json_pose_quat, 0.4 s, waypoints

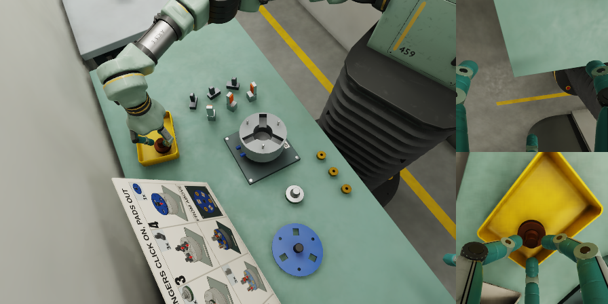R 632 -405 60, 0 0 -100, -94 34 0, 29, tips 0 -23 147, 19 11 147, -19 11 147. L 487 303 217, 0 0 -100, 0 -100 0, 142, tips 0 82 147, 71 -41 147, -71 -41 147. Base. Camera 731 3 689, -28 -34 -90, -68 73 -6
{"right": {"position": [0.632, -0.405, 0.060], "rotation": [0.000, 0.575, -0.818, 0.000], "gripper": 0.029, "thumb": [0.000, -0.023, 0.147], "index": [0.019, 0.011, 0.147], "middle": [-0.019, 0.011, 0.147]}, "left": {"position": [0.487, 0.303, 0.217], "rotation": [0.001, -1.000, -0.001, 0.001], "gripper": 0.142, "thumb": [0.000, 0.082, 0.147], "index": [0.071, -0.041, 0.147], "middle": [-0.071, -0.041, 0.147]}, "base": [0.000, 0.000, 0.000]}

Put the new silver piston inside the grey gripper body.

{"right": {"position": [0.605, -0.333, 0.115], "rotation": [-0.001, 0.625, -0.780, 0.000], "gripper": 0.030, "index": [0.019, 0.011, 0.146], "middle": [-0.020, 0.011, 0.147]}, "left": {"position": [0.487, 0.304, 0.217], "rotation": [0.001, -1.000, -0.001, 0.000]}, "base": [0.000, 0.000, 0.001]}
